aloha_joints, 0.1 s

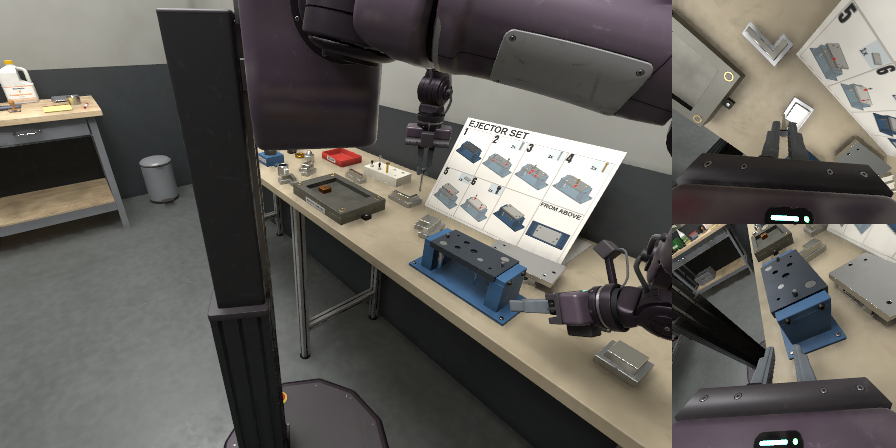R joints 78 41 -130 73 -28 58 -144, 409 -166 66, -39 72 -57, 92 28 -28, 26. L joints 97 65 -117 122 -71 -8 30, 371 272 165, 0 0 -100, 91 -41 0, 11. Torso joints 914. Base. Camera -7 -592 510, 13 86 -49, 99 -15 1
[1.698, 1.143, -2.039, 2.122, -1.243, -0.140, 0.520, 0.10, 1.360, 0.712, -2.271, 1.272, -0.491, 1.006, -2.512, 0.23, 0.914, 0.000, 0.000, 0.000]

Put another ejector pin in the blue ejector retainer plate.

[1.683, 1.017, -2.029, 2.147, -1.227, -0.151, 0.563, 0.00, 1.353, 0.707, -2.271, 1.263, -0.487, 1.008, -2.513, 0.23, 0.917, 0.000, 0.000, 0.000]
